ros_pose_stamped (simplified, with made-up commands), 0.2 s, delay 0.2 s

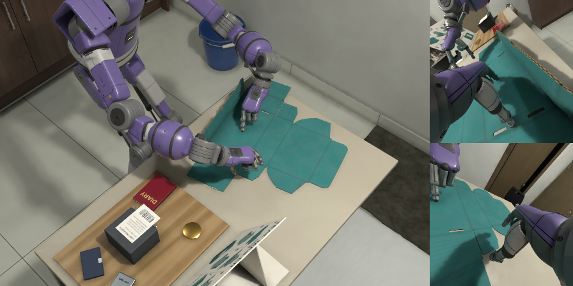R 671 -148 850, 17 21 -96, 61 74 27, 49, tips 15 3 124, 15 91 126, 6 44 75, -10 40 66. L 537 60 812, 2 0 -100, -12 99 0, 71, tips 14 12 123, 14 -104 124, 6 -44 69, -10 -41 61. Base. Camera 1220 -1008 2246, -39 49 -78, 80 60 -3
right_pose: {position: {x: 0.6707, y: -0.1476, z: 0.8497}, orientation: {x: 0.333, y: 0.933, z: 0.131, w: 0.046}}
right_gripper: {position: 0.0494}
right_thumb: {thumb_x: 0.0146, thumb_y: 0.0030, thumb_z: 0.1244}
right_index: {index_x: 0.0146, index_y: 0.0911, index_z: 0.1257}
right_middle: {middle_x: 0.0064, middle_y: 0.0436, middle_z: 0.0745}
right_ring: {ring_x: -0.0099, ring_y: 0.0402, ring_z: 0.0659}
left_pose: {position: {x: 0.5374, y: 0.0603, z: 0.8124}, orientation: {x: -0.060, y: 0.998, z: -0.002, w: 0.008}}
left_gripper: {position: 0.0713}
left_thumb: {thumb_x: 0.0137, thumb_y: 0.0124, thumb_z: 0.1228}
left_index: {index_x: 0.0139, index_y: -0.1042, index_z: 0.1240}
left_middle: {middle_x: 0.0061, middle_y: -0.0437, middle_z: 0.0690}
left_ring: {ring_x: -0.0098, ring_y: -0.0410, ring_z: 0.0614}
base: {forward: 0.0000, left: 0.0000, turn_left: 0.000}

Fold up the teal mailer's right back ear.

right_pose: {position: {x: 0.6718, y: -0.1477, z: 0.8469}, orientation: {x: 0.334, y: 0.933, z: 0.129, w: 0.048}}
right_gripper: {position: 0.0495}
right_thumb: {thumb_x: 0.0145, thumb_y: 0.0031, thumb_z: 0.1245}
right_middle: {middle_x: 0.0065, middle_y: 0.0437, middle_z: 0.0749}
right_ring: {ring_x: -0.0094, ring_y: 0.0402, ring_z: 0.0657}
left_pose: {position: {x: 0.5346, y: 0.0625, z: 0.7959}, orientation: {x: -0.060, y: 0.998, z: 0.000, w: 0.001}}
left_gripper: {position: 0.0553}
left_thumb: {thumb_x: 0.0145, thumb_y: 0.0030, thumb_z: 0.1259}
left_index: {index_x: 0.0147, index_y: -0.0966, index_z: 0.1265}
left_middle: {middle_x: 0.0061, middle_y: -0.0447, middle_z: 0.0645}
left_ring: {ring_x: -0.0098, ring_y: -0.0422, ring_z: 0.0579}
